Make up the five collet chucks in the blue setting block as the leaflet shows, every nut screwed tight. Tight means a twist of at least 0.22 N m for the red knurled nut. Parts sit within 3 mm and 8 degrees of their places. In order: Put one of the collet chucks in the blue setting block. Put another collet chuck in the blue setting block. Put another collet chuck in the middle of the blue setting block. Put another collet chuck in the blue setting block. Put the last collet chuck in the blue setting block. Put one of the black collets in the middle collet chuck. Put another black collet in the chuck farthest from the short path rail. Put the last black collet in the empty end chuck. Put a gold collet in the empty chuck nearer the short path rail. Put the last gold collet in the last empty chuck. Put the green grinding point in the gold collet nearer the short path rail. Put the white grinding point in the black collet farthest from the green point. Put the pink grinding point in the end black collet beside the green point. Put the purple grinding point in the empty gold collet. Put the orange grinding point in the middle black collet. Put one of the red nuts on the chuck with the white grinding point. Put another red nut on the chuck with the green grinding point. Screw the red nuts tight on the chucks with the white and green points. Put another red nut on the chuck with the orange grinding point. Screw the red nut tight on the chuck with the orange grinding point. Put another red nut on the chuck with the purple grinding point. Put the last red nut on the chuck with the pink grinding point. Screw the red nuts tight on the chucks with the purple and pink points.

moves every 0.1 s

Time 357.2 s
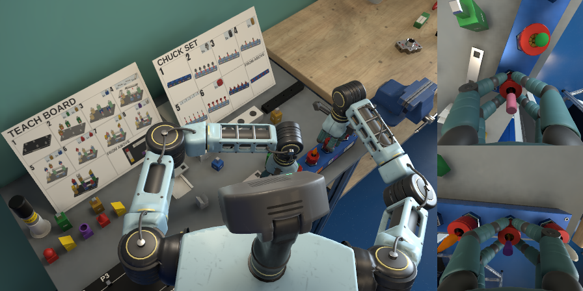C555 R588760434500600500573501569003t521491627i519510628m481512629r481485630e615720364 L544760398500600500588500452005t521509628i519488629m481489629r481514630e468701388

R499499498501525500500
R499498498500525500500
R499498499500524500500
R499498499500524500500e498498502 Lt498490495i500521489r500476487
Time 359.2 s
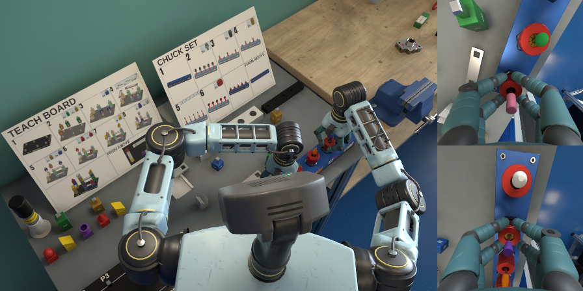C555 R588760434499600500570500429003t521491627i519510628m481512629r481485630e612725363 L544760397500600500588500452005t521509628i519488629m481488629r481514630e468701388

hold
hold
hold
R499498499500498499500t498513494i500475485m500473484r500528484
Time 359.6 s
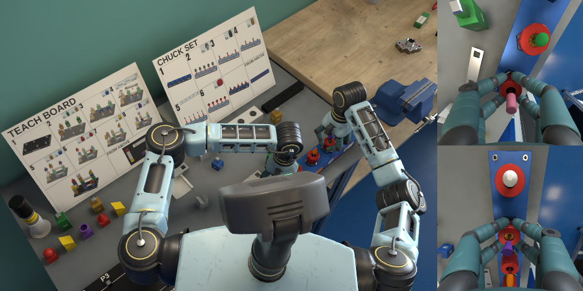C555 R588760434499600500565501424003t521491627i519510628m481512629r481485630e612725363 L544760397500600500588500452005t521509628i519488629m481488629r481514630e468701388

R499498499500494499500t498507497i500483491m500481490r500521490
R499498499500478500500t498496501i500498499m500496498r500506498
R499498499501461500500t498489503i500510502m500508501r500495501
R499498499501449500500t498488503i500511503m500509502r500494501
